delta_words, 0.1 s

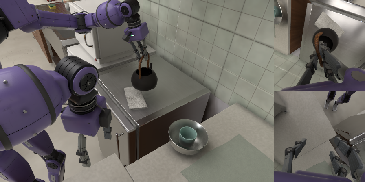R -125 476 335, 0 100 0, 21 0 98, 88. L 36 488 883, 27 96 -5, -87 27 42, 11. Camera 728, 0 63 78, 100 0 0

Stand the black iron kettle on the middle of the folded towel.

R right 0 L left 28 down 4 near 26 tipaway 0 close 10
